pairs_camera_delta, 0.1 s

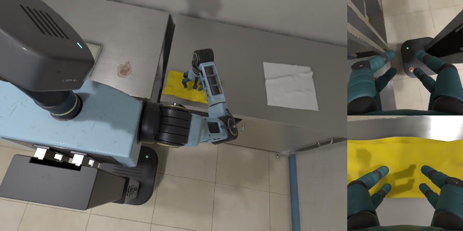R 100 -157 1005, -9 35 93, -97 -22 -1, 53, tips 18 -35 131, 19 35 131, -19 35 131, -19 -35 131. L -333 13 965, 47 47 75, -32 88 -35, 31, tips 19 24 131, 19 -24 131, -19 -24 131, -19 24 131. Camera 1822, 9 -35 -93

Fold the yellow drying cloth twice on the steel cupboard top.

R: position x=-2 y=+9 z=+29 rotation rx=+0.2 ry=+0.2 rz=+0.3 grip=+1 thumb thumb_x=+0 thumb_y=+0 thumb_z=+0 index index_x=+0 index_y=+0 index_z=+0 middle middle_x=+0 middle_y=+0 middle_z=+0 ring ring_x=+0 ring_y=-1 ring_z=+0 | L: position x=+0 y=+0 z=+0 grip=+1 index index_x=+0 index_y=+0 index_z=+0 middle middle_x=+0 middle_y=+0 middle_z=+0 ring ring_x=+0 ring_y=+0 ring_z=+0
